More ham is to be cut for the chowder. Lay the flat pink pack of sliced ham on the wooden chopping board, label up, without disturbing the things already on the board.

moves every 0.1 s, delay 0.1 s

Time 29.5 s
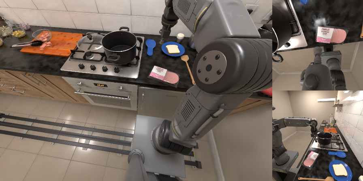C561 R537582370495600507599506489040e546536280

hold
R503501497501501500500
R508503491504503499500
R512508487506505499500
R515515484508508499500
R517523484509510499500
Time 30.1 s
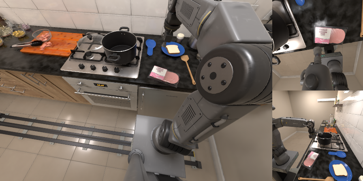C561 R541585366496599514598506483040e545535273

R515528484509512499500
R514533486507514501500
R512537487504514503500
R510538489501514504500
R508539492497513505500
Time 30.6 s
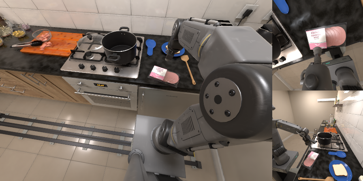C561 R548602358500597526591511461040e541533261

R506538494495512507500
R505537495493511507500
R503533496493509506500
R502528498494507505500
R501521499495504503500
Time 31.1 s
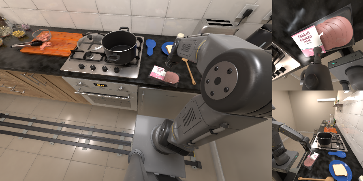C561 R551622355493598516579516441040e545534268

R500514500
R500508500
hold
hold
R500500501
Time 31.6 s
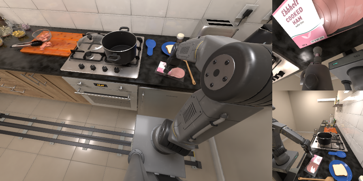C561 R551628355491599513578515439040e547535273

R504499505
R510497510
R515497515501500500500
R518499518
R518501517
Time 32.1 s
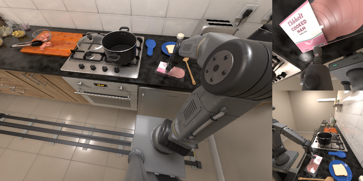C561 R556627360491599514578516439040e549536276

R516502515
R511502511501500499500
R507501507
R503500503
hold
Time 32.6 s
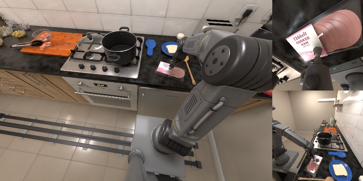C561 R563628366492599515578515439040e553538283

hold
R500501500500500500460
R500502501
R500504501
R501505501
R501505502
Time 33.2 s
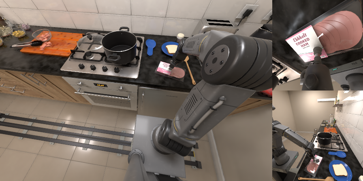C561 R563629367492599515578515439000e553538283

R501505502
R501506501
R500506500
R500505500
R500505500
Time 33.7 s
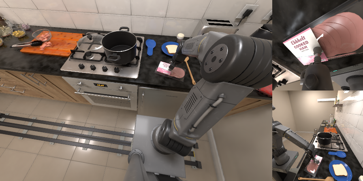C561 R564632367492599515578515439000e554539285

R500506500
R500500500
hold
hold
hold
hold
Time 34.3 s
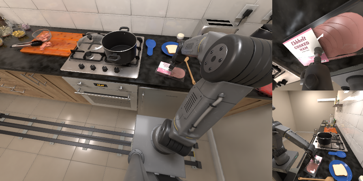C561 R564632367492599514578515439000e554539286

hold
R500494500
R500486500
R500477500500501500500
R500469501501502500500
R500461503502506500500
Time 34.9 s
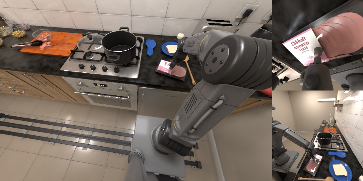C561 R564627367492599514577515439000e553538283

R500456505503510500500
R499454507504512500500
R499454508505514500500
R499455510506515500500
R498455513506514500500
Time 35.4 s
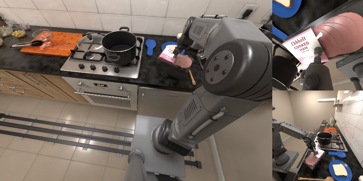C561 R563603370496597522564519426000e549535275

R498456516506514500500
R498459519506514501500
R498465521505512501500
R497472521504509501500
R497482519503506500500
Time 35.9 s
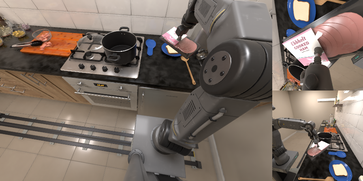C561 R562580380503595532543528414000e548536277

R497490516503504500500
R498496510
hold
hold
hold
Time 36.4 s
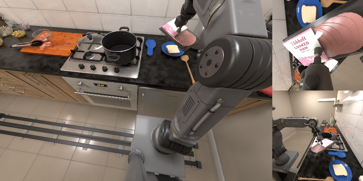C561 R561574386505593536537532413000e549537282

B500503500
B500507500
B500513500
B500518500
B500523500
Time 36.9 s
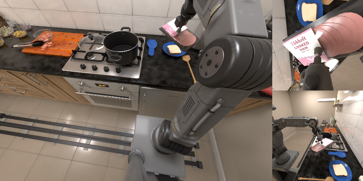C561 R561574386504593536537532413000e550537282

B500528500
B500533500
B500538500
B500542499
B500546499
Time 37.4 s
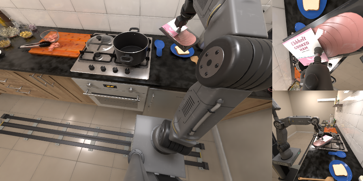C561 R561574386504593536537532413000e551537282

B500550500
B500553500
B500556500
B500560500
B500563500
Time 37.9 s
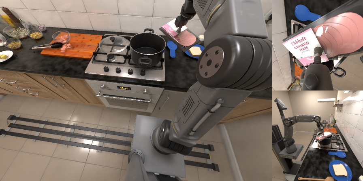C561 R561574386504593536537532413000e552537282

B500565499
B500567499
B500569500
B500571500
B500572499
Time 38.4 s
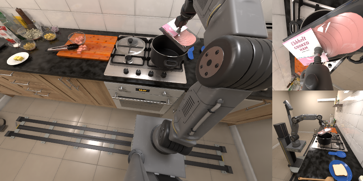C561 R561574386505593536537532413000e553537282

B500572499
B500572500
B499572500
B499572500
B500571499
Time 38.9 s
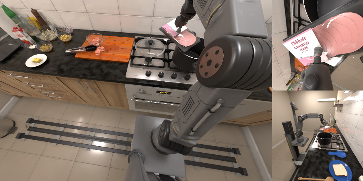C561 R561574386505593536537532413000e553537282

B500570499
B500568500
B500566500
B500563500
B499560499
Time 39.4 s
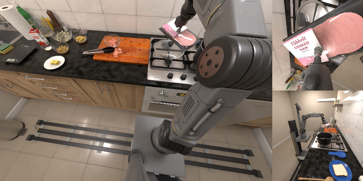C561 R561574386505593536537532413000e553537282

B499558499
B500555500
R500500501 B500551500
B500547500
B500543500
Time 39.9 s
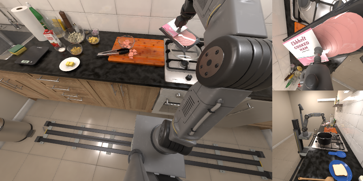C561 R561574386505593536537532413000e552537282

B499539500
B499534500
B500529500
B500525499
B500520499
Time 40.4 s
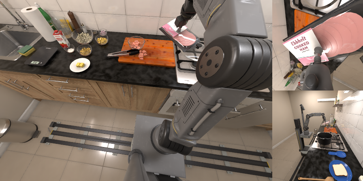C561 R561574386505593536537531413000e551537282

B500514500
B500509500
hold
hold
hold
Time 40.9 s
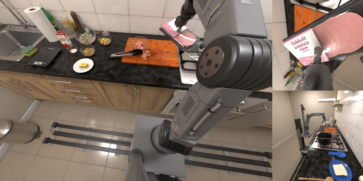C561 R561574386505593536537532413000e549537282

hold
hold
hold
R500501509500503501500
R500504519501506502500
R500511527501509503500
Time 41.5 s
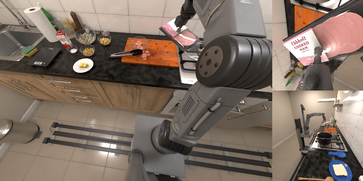C561 R561574388505593536535532412000e550538284

R499516529500512504500
R499522530499515505500
R500526527499516505500
R500527523498516504500
R499528520496516503500
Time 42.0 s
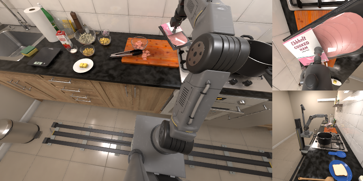C561 R561585403505594533510532406000e552546300

R499530518495515502500
R500530515495515502500
R500532513494515502500
R500534512493514501500
R500538511493512500500
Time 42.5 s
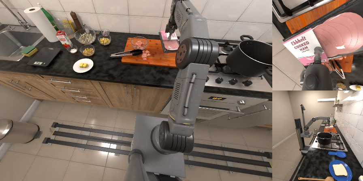C561 R561602413509597521480523405000e551558315

R500539509495509499500
R500535506498505499500
R500529503
R500521501500500500500
R500514500
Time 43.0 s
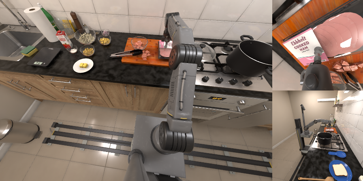C561 R561621417512599512466515407000e550569324

R500506500
hold
hold
R500500500
R500502500
R500504500
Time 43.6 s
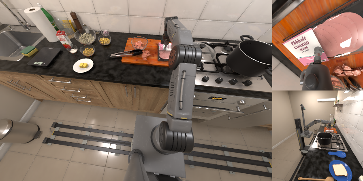C561 R561625417511599512466515407000e550570324

R500505500
R500505499
R500505499
R500505500
R500506500
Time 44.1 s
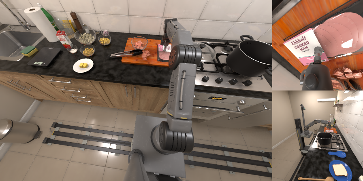C561 R561628417511599512466515407000e550570325

R500500500
hold
hold
hold
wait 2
R500500501500500500530
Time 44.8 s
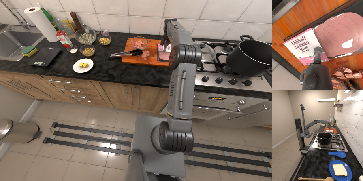C561 R561628417511599512466515407000e550570324

hold
R500500500
hold
hold
hold
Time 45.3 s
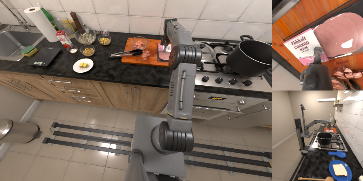C561 R561628417511599511466515407040e550570325

hold
R500498500
R500495500
R500489500501500500500
R500482499
R500473497504500501500
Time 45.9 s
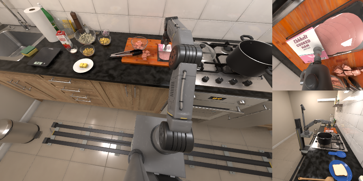C561 R561624417511599512466515407040e550569324

R499465495508499502500
R499460489511499503500
R498460485512499503500
R498465483511499503500
R498473483509500502500
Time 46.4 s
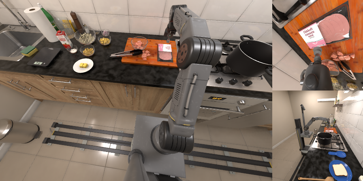C561 R560604412507595530467530411040e551555312

R498482486505500501500
R499488490503500501500
R500494495
hold
hold
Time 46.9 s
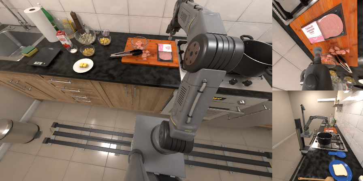C561 R560596406505593537466537414040e550546300

hold
hold
hold
hold
hold
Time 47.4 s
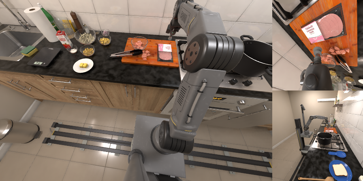C561 R560597406505593537466537413040e550546300

hold
hold
hold
hold
hold
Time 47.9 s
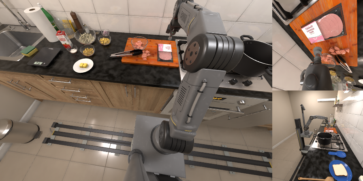C561 R560597406505593537466537413040e550546300

done
